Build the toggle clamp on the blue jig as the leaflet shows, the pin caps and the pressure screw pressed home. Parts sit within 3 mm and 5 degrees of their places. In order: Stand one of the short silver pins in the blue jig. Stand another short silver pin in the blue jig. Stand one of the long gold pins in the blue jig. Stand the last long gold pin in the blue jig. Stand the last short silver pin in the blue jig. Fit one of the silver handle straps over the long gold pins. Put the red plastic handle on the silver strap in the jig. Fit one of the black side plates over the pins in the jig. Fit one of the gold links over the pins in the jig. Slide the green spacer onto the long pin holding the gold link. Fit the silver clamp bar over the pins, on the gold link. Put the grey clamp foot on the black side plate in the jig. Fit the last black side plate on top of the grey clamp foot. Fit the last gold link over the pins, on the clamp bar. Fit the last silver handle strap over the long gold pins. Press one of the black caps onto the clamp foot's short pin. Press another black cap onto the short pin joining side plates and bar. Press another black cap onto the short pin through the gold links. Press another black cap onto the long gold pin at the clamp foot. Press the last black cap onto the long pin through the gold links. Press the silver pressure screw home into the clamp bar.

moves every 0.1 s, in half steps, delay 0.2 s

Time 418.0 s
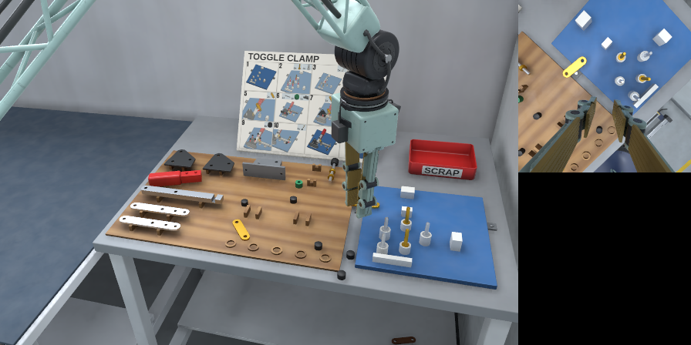C533 R541661457502600500531500405035e471492410

R398506524499516503500
R395506523500516504500
R396506525500516504500
R397508522498516505500
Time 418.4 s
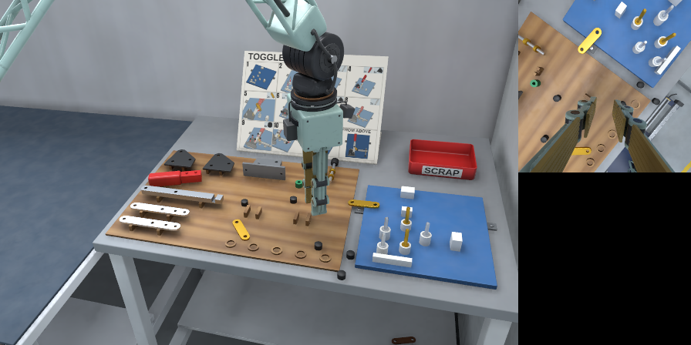C533 R518662463502600501518500402035e460485415

R395508523500516504500
R396506525500518504500
R396504525500518504500
R396508525500516504500
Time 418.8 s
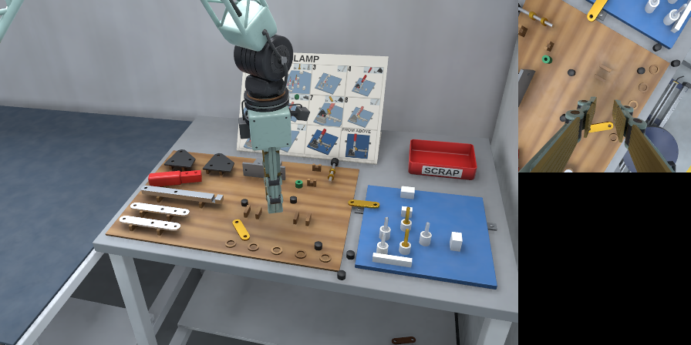C533 R494664468501600500505500400035e448481421

R395508523500516504500
R396506525501516502500
R396506525500516504500
R396506525500516504500
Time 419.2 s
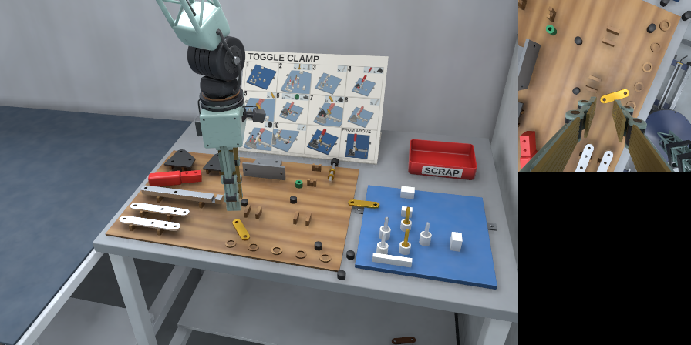C533 R472665474502600500492500400035e435478428

R398508524500516504500
R398508524502516504500
R406508522502514504500
R419510521500510504500
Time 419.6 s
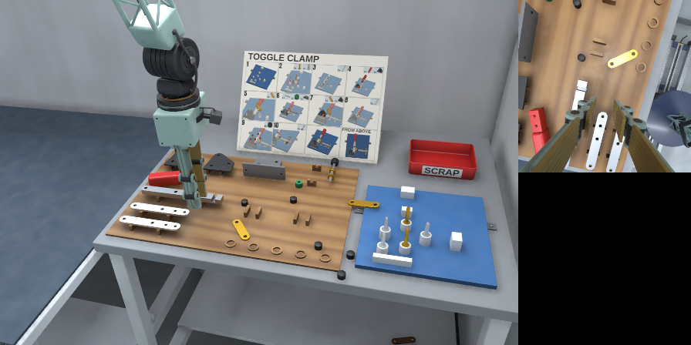C533 R448667479502600500479500402035e422476434

R430510517500508504500
R442514513
R454514512502502504500
R471516510
